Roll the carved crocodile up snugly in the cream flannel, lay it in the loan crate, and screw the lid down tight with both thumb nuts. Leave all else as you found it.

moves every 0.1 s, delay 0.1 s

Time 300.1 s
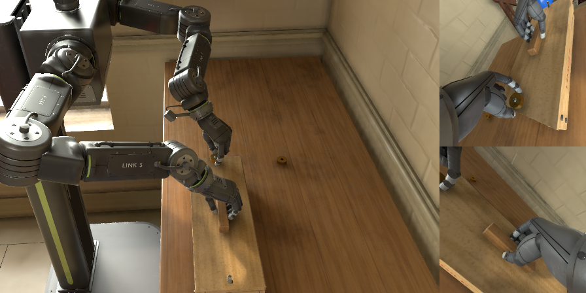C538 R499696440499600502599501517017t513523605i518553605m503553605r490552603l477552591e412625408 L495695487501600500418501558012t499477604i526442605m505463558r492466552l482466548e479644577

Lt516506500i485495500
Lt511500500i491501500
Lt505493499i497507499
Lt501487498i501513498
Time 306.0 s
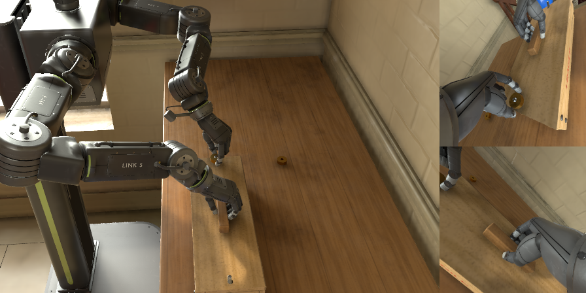C538 R499696440499600502599501517017t513524605i518553605m503553605r489552602l477552591e412625408 L495695487501600500418501558013t500478604i525441605m505463558r492466552l482466548e479644577

Lt512502499i490499500
Lt506495499i496506500
Lt502488498i500512498
Lt500487498i501514498
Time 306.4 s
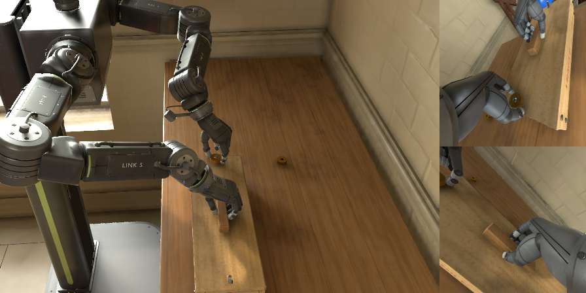C538 R499696440499600502599501517017t513524605i518553605m503553605r489552602l477552591e412625408 L495695487501600500418501558015t514479604i513440606m505463558r492466552l482466548e479644577

Lt497490498
Lt497490498i502512497
Lt496489498i503512497
Lt496488498i505513497
Lt495487498i505513497
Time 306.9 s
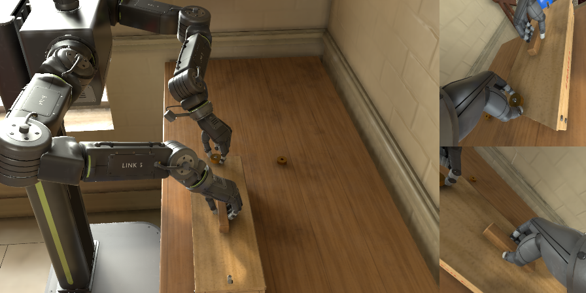C538 R499696440499600502599501517017t513524605i518553605m503553605r489552602l477552591e412625408 L495695487501600500418501558013t510478604i515442606m505463558r492466552l482466548e479644577

Rm501496499r500499500 Lt496486498i505514497
Lt497486498i503515497
Lt498486498
Lt500486498i498514496
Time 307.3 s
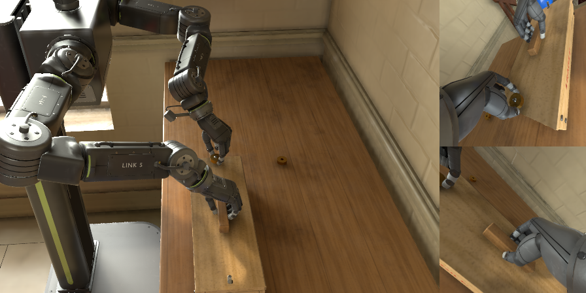C538 R499696440499600502599501517017t513524605i518553605m504553605r489552603l477552591e412625408 L495695487501600500418501558009t503475605i524444606m505463558r492466552l482466548e479644577

Lt495499500i503503499
Lt495502499i505500499
Lt497504499i503499499
Lt503507500i497495500
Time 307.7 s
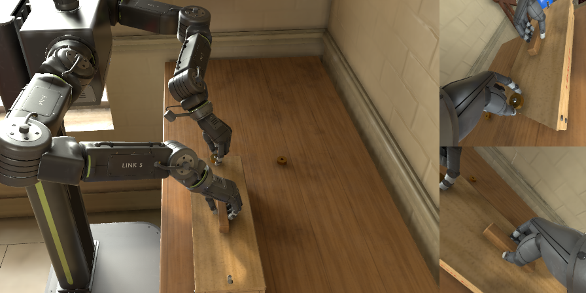C538 R499696440499600502599501517017t513524605i518553605m504553605r489552603l477552591e412625408 L495695487501600500418501558007t496474604i529446605m505463558r492466552l482466548e479644577

Lt510508500i489492500
Lt516507500i485493500
Lt514503500i487497500
Lt508498500i493504500
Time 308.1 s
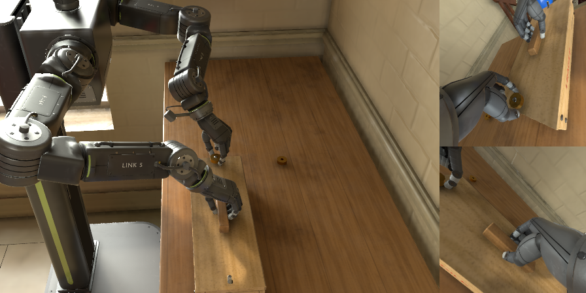C538 R499696440499600502599501517017t513524605i518553605m504553605r489552603l477552591e412625408 L495695487501600500418501558019t511482604i514438605m505463558r492466552l482466548e479644577

Lt503491499i499510499
Lt501487498i502514498
Lt498489498
Li502512497
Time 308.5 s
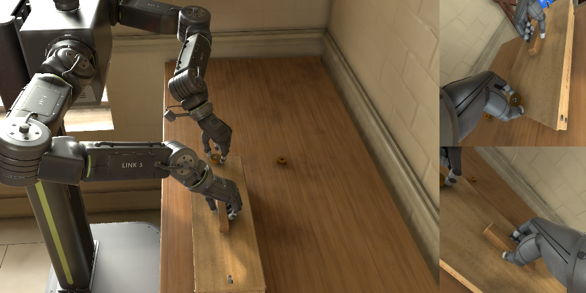C538 R499696440499600502599501517017t513524605i518553605m504553605r489552603l477552591e412625408 L495695487501600500418501558013t513478604i513441606m505463558r492466552l482466548e479644577

Lt497490497i503512497
Lt496489497i504513497
Lt495488498i504513497
Lt495487498i504514497
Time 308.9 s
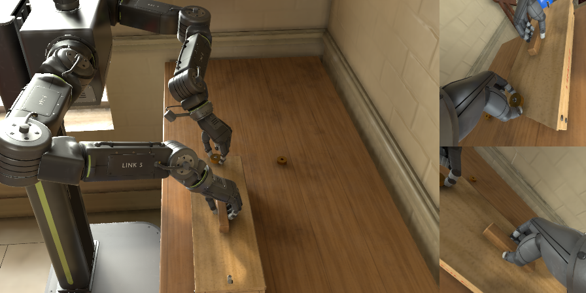C538 R499696440499600502599501517017t513524605i518553605m504553605r489552603l477552591e412625408 L495695487501600500418501558012t508477604i518442606m505463558r492466552l482466548e479644577

Lt496486498i503514497
Lt498485498i502515497
Lt500486498i500515496
Lt496498500i503504499
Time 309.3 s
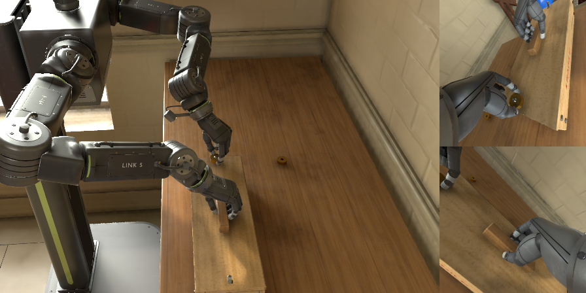C538 R499696440499600502599501517017t513524605i518553605m504553605r489552603l477552591e412625408 L495695487501600500418501558006t501473604i525445606m505463558r492466552l482466548e479644577

Lt495501500i504501499
Lt495502500i503499500
Lt500505500i499496500
Lt508507500i492493500
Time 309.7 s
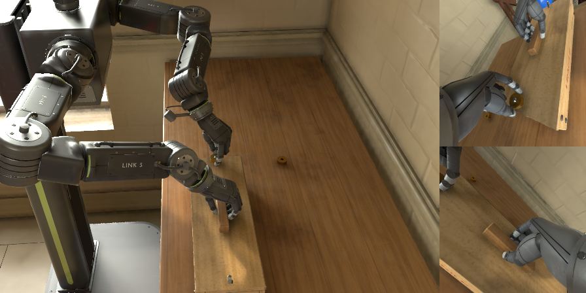C538 R499696440499600502599501517017t513524605i518553605m504553605r489552603l477552591e412625408 L495695487501600500418501558009t496475604i529445606m505463558r492466552l482466548e479644577

L499500501t515508500i486493500
Lt516506500i486495500
Lt511500499i491501500
Lt505493498i497507499
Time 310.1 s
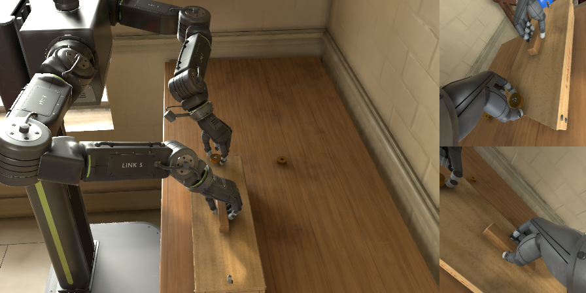C538 R499696440499600502599501517017t513524605i518553605m504553605r489552603l477552591e412625408 L495695487501600500418501558019t513482605i513438606m505463558r492466552l482466548e478644577

Lt501488498i500513498
Lt498488498i502513498
Lt497489498
Li502512497
Lt497489497i503512496
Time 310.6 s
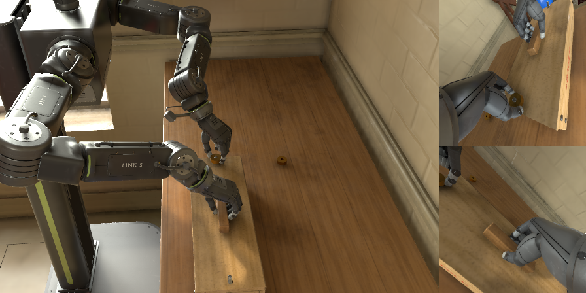C538 R499696440499600502599501517017t513524605i518553605m504553605r489552603l477552591e412625408 L495695487501600500418501558013t512478604i513441606m505463558r492466552l482466548e478644577

Lt495488497i504513496
Lt495487498i505513497
Lt495486498i504514497
Lt497485498i503515497
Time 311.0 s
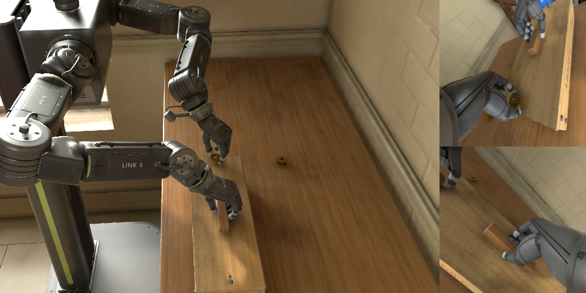C538 R499696440499600502599501517017t513524605i518553605m504553605r489552603l477552591e412625408 L495695487501600500418501558010t504476604i522443606m505463558r492466552l482466548e478644577

Lt499485498i501515497
Lt495497500i503505500
Lt496500500i503502500
Lt495502499i503499499
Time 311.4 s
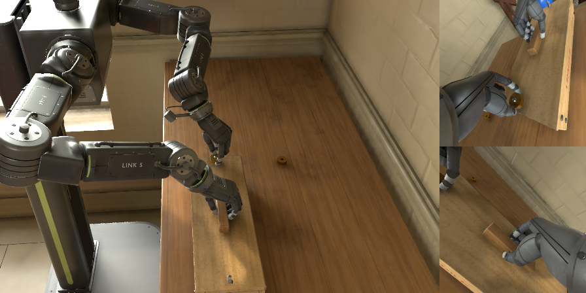C538 R499696440499600502599501517017t513524605i518553605m504553605r489552603l477552591e412625408 L495695487501600500418501558006t498473604i527446606m505463558r492466552l482466548e478644577

Lt498503500i501498499
Lt504507500i495494500
Lt512508500i488492500
Lt516507500i484494500
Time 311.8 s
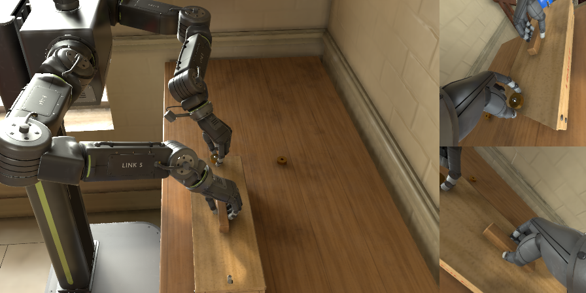C538 R499696440499600502599501517017t513524605i518553605m504553605r489552603l477552591e412625408 L495695487501600500418501558015t501479605i523440606m505463558r492466552l482466548e478644577

Lt513503499i489499499
Lt507496499i495505499
Lt503490498i500511498
Lt501487498i501513498
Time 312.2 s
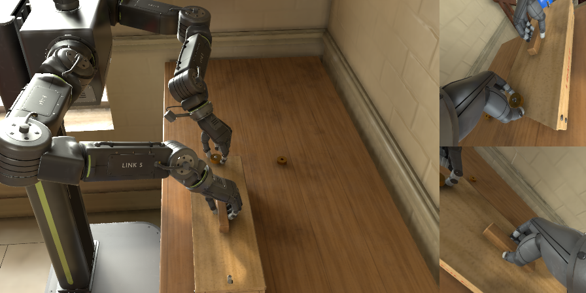C538 R499696440499600502599501517017t513524605i518553605m504553605r489552603l477552591e412625408 L495695487501600500418501558015t514479604i512441605m505463558r492466552l482466548e478644577

Lt498489498
Lt497490498i502512498
Lt497489498i504512498
Lt496489498i505513497
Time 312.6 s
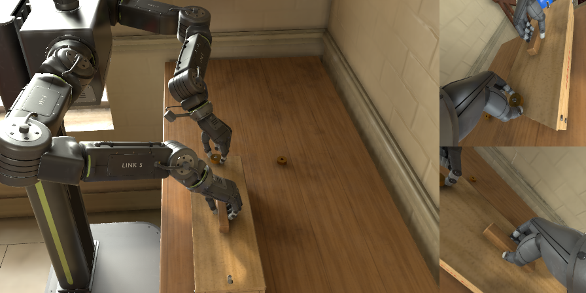C538 R499696440499600502599501517017t513524605i518553605m504553605r489552603l477552591e412625408 L495695487501600500418501558013t512478604i513441606m505463558r492466552l482466548e478644577

Lt496488498i505513497
Lt496486498i504514497
Lt497486498i503514497
Lt498485498i501515497
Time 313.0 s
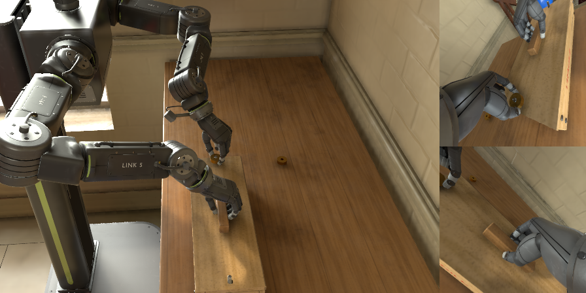C538 R499696440499600502599501517017t513524605i518553605m504553605r489552603l477552591e412625408 L495695487501600500418501558010t504476605i522443606m505463558r492466552l482466548e479644577

hold
Lt496498499i503503499
Lt495502500i504500499
Li503499499
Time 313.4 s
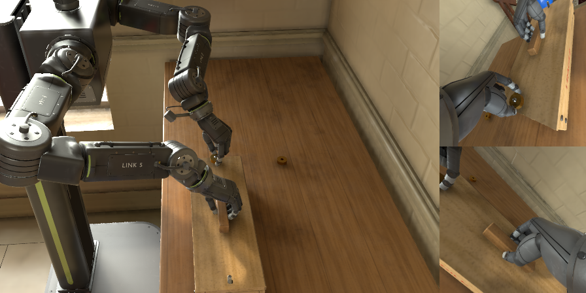C538 R499696440499600502599501517017t513524605i518553605m504553605r489552603l477552591e412625408 L495695487501600500418501558006t498473604i528446606m505463558r492466552l482466548e478644577

Lt501506500i498496500
Lt509507500i491493500
Lt515508500i485493500
Lt515505500i486495500
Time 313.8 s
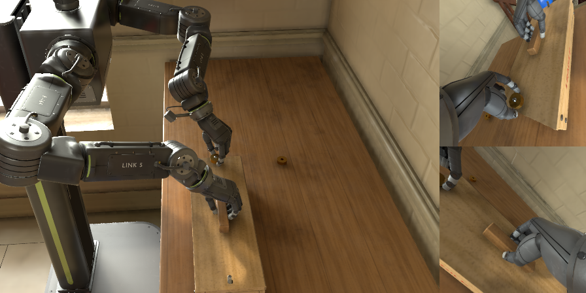C538 R499696440499600502599501517017t513524605i518553605m504553605r489552603l477552591e412625408 L495695487501600500418501558017t505480605i520439605m505463558r492466552l482466548e478644577

Lt509499499i492502500
Lt504492498i498509499
Lt501487498i501514498
Lt498489498i502513498
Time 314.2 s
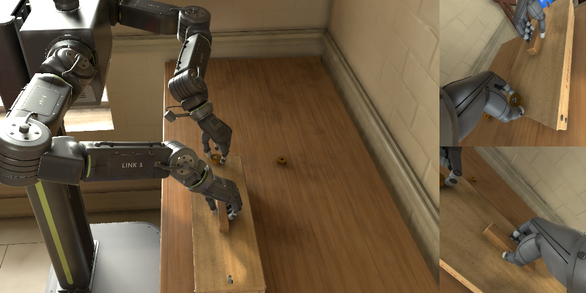C538 R499696440499600502599501517017t513524605i518553605m504553605r489552603l477552591e412625408 L495695487501600500418501558013t513478604i512441606m505463558r492466552l482466548e478644577

hold
Lt497489497
Lt497489498i504512497
Lt496488498i505513497
Lt495487498i505514497
